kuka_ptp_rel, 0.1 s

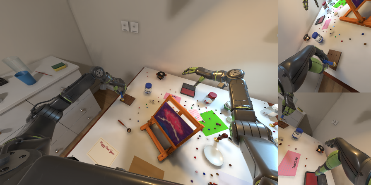R joints 54 28 -13 51 88 -73 -67, 659 -249 167, 28 41 -87, 48 73 50, 96, tips 15 -12 123, 21 106 124, 4 106 125, -13 107 122, -28 104 102. L joints 45 45 -40 91 79 -72 -34, 517 219 92, 1 2 -100, -48 88 1, 6, tips 16 -37 124, 24 -58 125, 6 -56 125, -10 -42 56, -22 -42 51. Torso joints 387. Base. Head 10 48. Camera 100 13 593, 66 12 -74, 17 -98 0

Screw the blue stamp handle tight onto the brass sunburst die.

L: PTP_REL {A1 2.79, A2 -2.37, A3 -1.04, A4 -5.38, A5 3.36, A6 -5.49, A7 -10.83}
L: GRIP(0.0)
